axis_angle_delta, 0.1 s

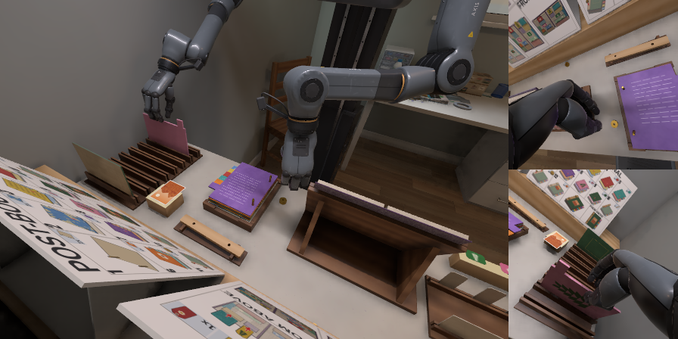R 489 -355 157, 7 1 -100, 98 17 7, 19, tips 17 29 124, 25 65 124, 6 64 125, -13 40 66. L 447 96 141, -39 -20 -90, -71 -55 43, 10, tips 17 -33 124, 25 -60 124, 6 -61 125, -14 -61 121. Base. Camera 861 274 513, -64 -43 -64, -61 79 8

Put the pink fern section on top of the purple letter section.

right position: -0.1 0.1 -1.8; rotation: -0.45 -0.53 -0.71 0.1; gripper: 1.9; thumb: 0.0 0.0 0.0; index: 0.0 0.0 0.0; middle: 0.0 0.1 0.0; ring: 0.0 0.1 -0.1
left position: 0.0 0.0 0.0; gripper: 1.1; thumb: 0.0 0.0 0.0; index: 0.0 0.0 0.0; middle: 0.0 0.1 -0.1; ring: 0.0 0.0 0.0
base: 0.0 0.0 0.0
